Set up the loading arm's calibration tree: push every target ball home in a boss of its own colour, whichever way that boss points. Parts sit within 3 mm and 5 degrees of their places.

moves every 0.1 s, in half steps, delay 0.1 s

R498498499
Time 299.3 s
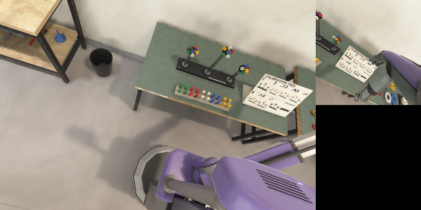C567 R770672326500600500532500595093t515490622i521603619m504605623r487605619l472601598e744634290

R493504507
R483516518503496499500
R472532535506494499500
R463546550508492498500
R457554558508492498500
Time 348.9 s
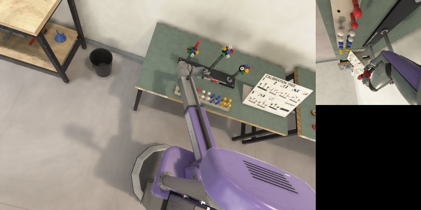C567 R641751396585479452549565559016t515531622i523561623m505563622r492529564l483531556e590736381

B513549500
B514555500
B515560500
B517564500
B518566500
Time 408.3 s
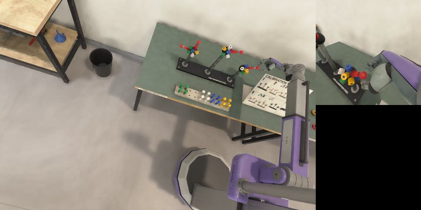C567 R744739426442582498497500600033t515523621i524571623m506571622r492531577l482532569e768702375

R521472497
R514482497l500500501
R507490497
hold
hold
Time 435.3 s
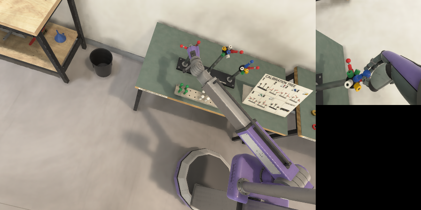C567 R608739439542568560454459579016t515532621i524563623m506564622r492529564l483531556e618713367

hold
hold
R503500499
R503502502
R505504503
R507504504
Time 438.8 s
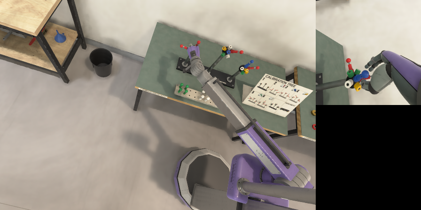C567 R608739439541568560454459579034t515523621i524572623m506571622r492530574l482531567e618713367

R487472477l500501502
R490478482l500501503
R495488489r500500501
R499494494
hold
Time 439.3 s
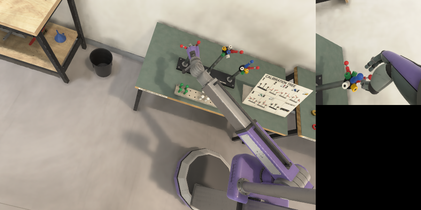C567 R605734434541568560454459579033t515523622i523571623m506571622r492531578l482532570e616708363

hold
R509498489
R519496479501498503500
R531498468499498504500
R544502459497496505500
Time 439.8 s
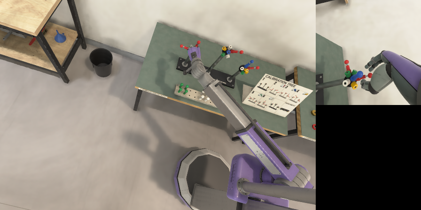C567 R607734431540569561454458578033t515523622i523571623m506571622r492531578l482533570e618708361

R558510452493496507500
R571518446489494509500
R579526446485494509500
R580530447482494510500
R581532450479496510500
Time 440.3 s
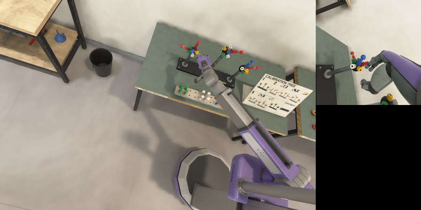C567 R623739419532576556453462579033t515523621i523571623m506571622r492531578l482533570e636709350

R581532453478496512500
R580534455476494511500
R581536457476494511500
R581538457476496511500
R582538459475496512500
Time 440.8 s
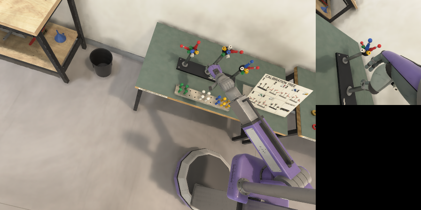C567 R643749406522588541452473583033t515523621i523571623m506571622r492531578l482533570e659710342

R580538459476494511500
R582538459476494511500
R581538457476496511500
R579540456473496511500
R578542458473494511500
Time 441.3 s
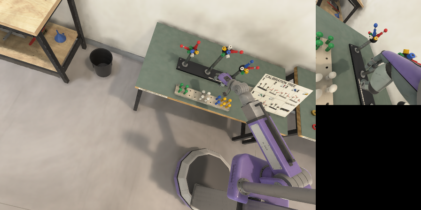C567 R664760395511597523450486585033t515523621i523571623m506571622r492531578l482533570e682713338

R575542459476494511500
R571544461479496510500
R567548463480496508500
R551554469484496506500
R534562474491498503500
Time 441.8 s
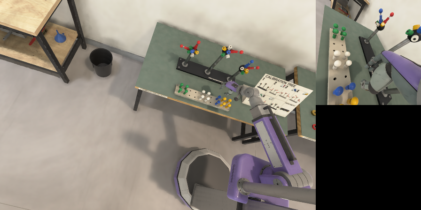C567 R682772384501600504447497584033t515523621i523571623m506571622r492531578l482533570e702719336

R514562483494500501500
R502556489
R501546496
R501538498
R503530499
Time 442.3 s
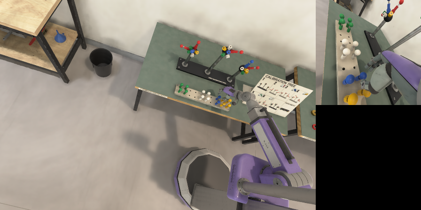C567 R684787381500600500446500584033t515523621i523571623m506571622r492531578l482533570e706731335

R501524498
R501514498
hold
hold
hold
R501494498t500503500i500497500m500498500
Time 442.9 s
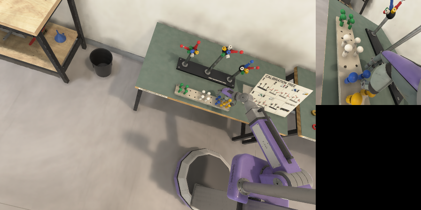C567 R684792381500600500446500584033t515523621i523571623m506571622r492531578l482533570e705735335

Rt500504500i500496500m500496500
R501494498i500496500
Rt500504500i500496500m500496500
Ri500496500m500496500
Rt500503501i500495500m500496501
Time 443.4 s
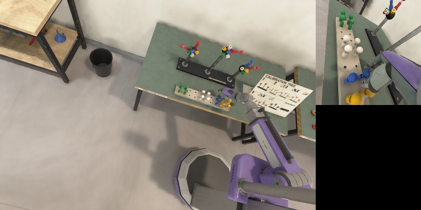C567 R684791381500600500446500584024t515528621i523566623m506567622r492531578l482533570e705735335

Rt500503500i500495499m500496500
Rt500499500i500495499m500495500
Rt501507498i500497500m500497499r500500499
Rt502521492i499492498m500492496r500499496l501499497
Rt504532486i498487497m499488494l501499496
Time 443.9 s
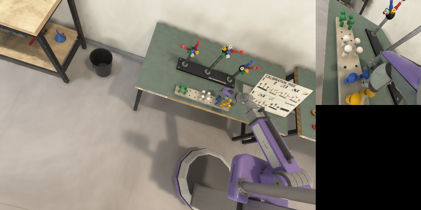C567 R684791381501600500446500584019t515528622i524562623m506563623r492531578l482533570e705735335

Rt504532485i497484495m499485492r500499496l502499496
R503498499t504530486i497483495m499484492r500499496l502500496
Ri497482494m500483492r500499496l502500496
Rr500499496l501499496
R501498498i497483495r500499496l500499496
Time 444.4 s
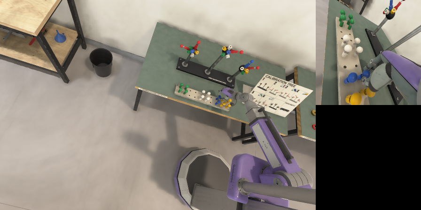C567 R684791381500600500446500584016t515531621i524562623m507563622r492530572l484532563e706735335

Rt504531486r500499496l500499496
hold
Rr500499496l500500497
R501494498
R501484498t504531485m498484493r500500496
